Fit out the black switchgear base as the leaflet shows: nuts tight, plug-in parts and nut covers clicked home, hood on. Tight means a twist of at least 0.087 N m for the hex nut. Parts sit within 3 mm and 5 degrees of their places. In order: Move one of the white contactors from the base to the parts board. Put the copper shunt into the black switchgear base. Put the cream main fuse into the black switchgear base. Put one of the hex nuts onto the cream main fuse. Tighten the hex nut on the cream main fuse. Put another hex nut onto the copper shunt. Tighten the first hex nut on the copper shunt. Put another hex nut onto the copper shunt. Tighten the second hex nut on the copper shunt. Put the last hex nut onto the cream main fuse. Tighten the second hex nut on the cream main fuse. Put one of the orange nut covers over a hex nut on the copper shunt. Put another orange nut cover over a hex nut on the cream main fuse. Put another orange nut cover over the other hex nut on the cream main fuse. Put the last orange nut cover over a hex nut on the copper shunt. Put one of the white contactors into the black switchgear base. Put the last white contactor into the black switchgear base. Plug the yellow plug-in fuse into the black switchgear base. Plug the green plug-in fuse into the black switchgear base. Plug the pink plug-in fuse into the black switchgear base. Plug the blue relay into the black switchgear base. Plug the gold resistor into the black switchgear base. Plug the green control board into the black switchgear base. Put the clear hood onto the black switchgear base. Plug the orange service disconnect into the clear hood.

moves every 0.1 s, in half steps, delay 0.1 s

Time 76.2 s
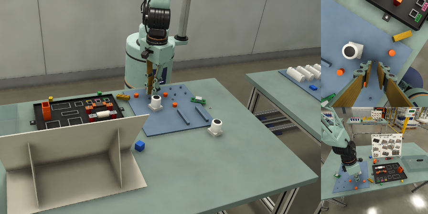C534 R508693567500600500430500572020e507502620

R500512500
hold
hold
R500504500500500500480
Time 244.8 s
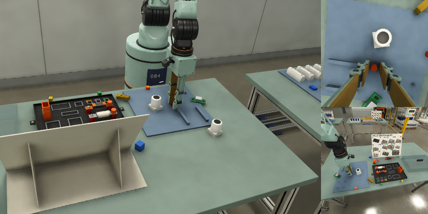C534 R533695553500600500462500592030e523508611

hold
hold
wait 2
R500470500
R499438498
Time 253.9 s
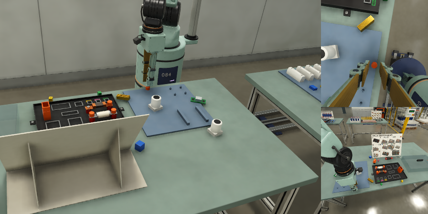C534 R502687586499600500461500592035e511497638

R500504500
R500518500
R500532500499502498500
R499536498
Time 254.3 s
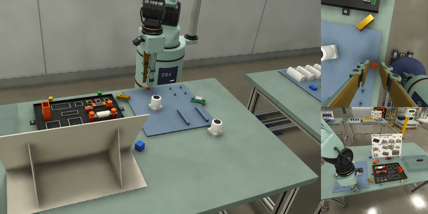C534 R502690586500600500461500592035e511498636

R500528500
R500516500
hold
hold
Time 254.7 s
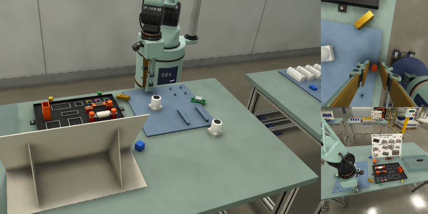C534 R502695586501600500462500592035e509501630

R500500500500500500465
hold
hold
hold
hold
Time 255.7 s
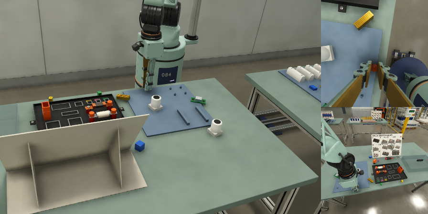C534 R502695586501600500462500592020e509501630

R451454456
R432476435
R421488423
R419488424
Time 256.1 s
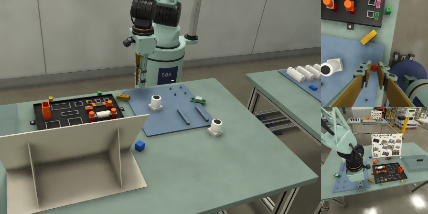C534 R491687575502600500462500592021e506500634

R418488425
R418488425
R419488424
R419488424
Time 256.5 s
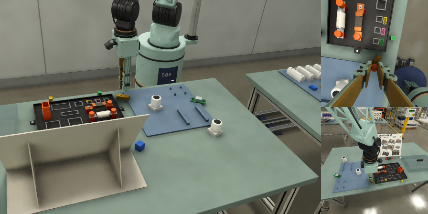C534 R475684560502600501462500592020e497504627

R419488424
R420488426
R421488423
R420490426
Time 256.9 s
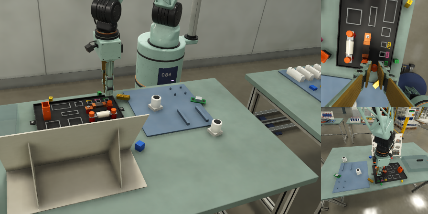C534 R458681545502600501462500592020e489510620

R422494428
R428504433
R452520455
R477532477
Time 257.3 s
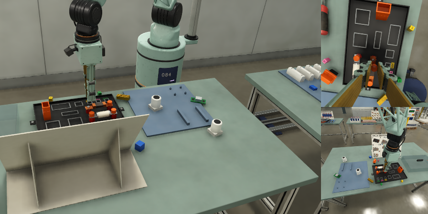C534 R443680530502600501462500592020e480518612

R494526495
R500510500
hold
hold
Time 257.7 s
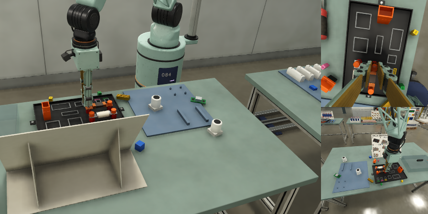C534 R442684529501600499462501592020e478521609

R500510500
R500520500
R500526500
R500524500
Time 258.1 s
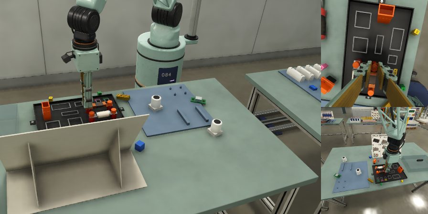C534 R442687529501600500462500592020e478522608

R500514500
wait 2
R500504500
R500500500
R500498500
hold
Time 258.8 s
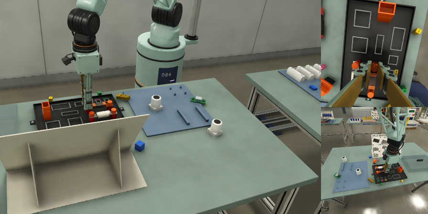C534 R442689529501600500462501592020e477523607

hold
R500500500500500500515
R500502500500500500510
hold
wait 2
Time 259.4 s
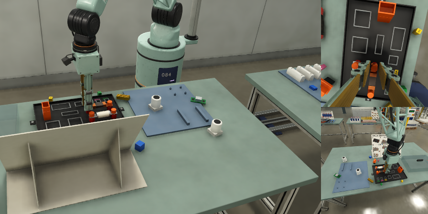C534 R442689529501600500462500592030e477523607

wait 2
R509470503
R523446506
R555444513
R584470520500500500530
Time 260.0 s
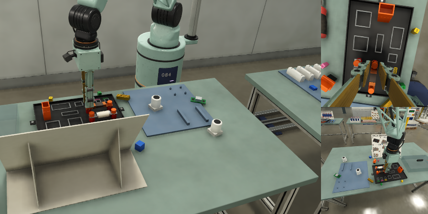C534 R444683530501600499462501592030e480520610

R605486525
R607490526
R607496526
R607496526
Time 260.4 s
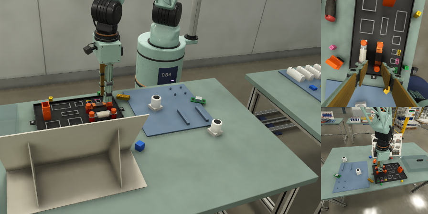C534 R463679534499600499462501592051e492512616

R607494526
R607496526
R607496529
R607496529
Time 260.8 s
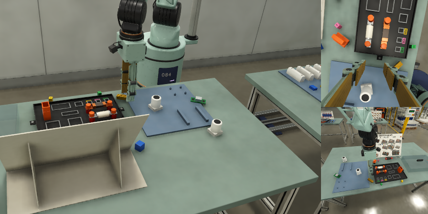C534 R485678540499600499462501592060e504508620

R605494525
R598496523
R576496519
R550500512
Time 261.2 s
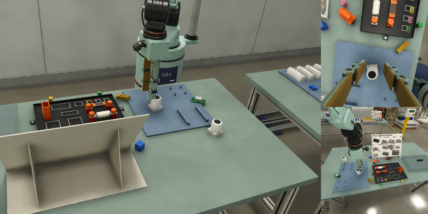C534 R506677545499600499462501592060e515504624

R523500506
R508500502502500496500
hold
hold
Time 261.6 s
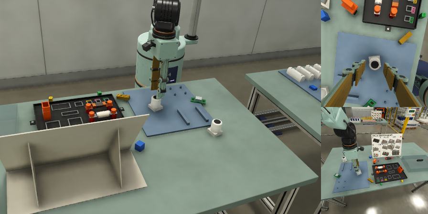C534 R513676547499600499462500592060e518503625

R498518501502498499500
R499534503
R499544503
R501540502
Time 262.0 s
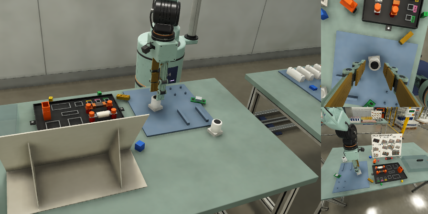C534 R512680547500600500461500592060e517505622

R500536500
R500530500
R500516500
hold
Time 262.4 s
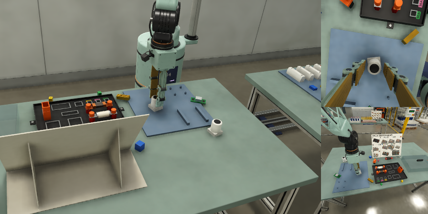C534 R512688547500600501461499592060e517508617

hold
R500500500500500500460
R500500500500500500460
R500500500500500500460
hold
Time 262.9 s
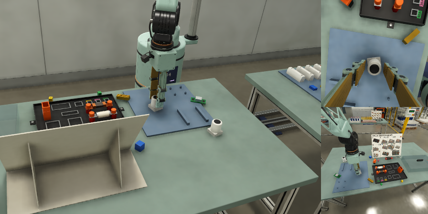C534 R513688547500600500461500592059e517508616

R500500500500500500460
R500500500500500500490
R500500500500500500490
R500500500500500500490
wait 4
R491470497
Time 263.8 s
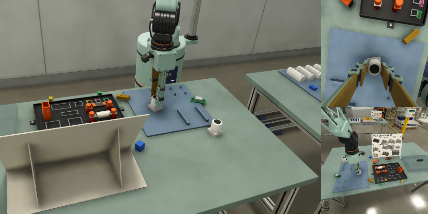C534 R513688547500600501461500592041e517508617

R478444489
R447438476499504498500
R420462460500510500500
R400478452500512500500
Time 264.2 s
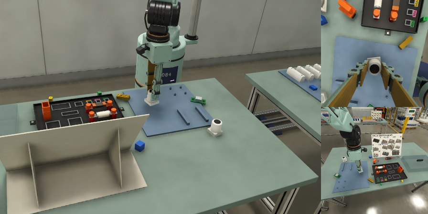C534 R506679544501600500463501593041e515505621

R398484451501510502500
R397488452499510503500
R398488451498510504500
R397486452498510504500
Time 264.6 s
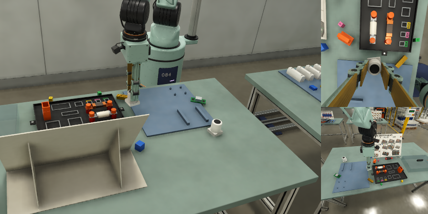C534 R485675534502600502470499595041e504509617

R398488451498510504500
R398488451498510504500
R398488451498510504500
R397486452498510504500
